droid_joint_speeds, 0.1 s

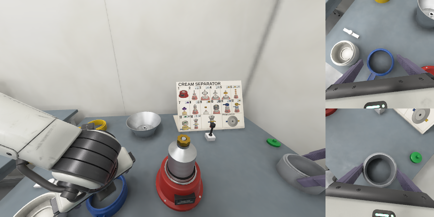R joints 127 105 -114 96 -78 84 -47, 383 -532 825, 35 29 -89, 65 -76 0, 115. L joints 143 18 -127 135 -79 68 140, 357 164 850, 35 30 -89, 64 -77 0, 128. Torso joints 210. Base. Camera 161 -5 1208, 89 -5 -46, -5 -100 0

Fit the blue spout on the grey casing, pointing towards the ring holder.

[-0.01, 0.04, 0.02, 0.06, -0.04, -0.03, 0.10, 0.15, 0.00, 0.00, 0.00, 0.00, 0.00, 0.00, 0.00, 0.00, 0.000, 0.000, 0.000, 0.00]
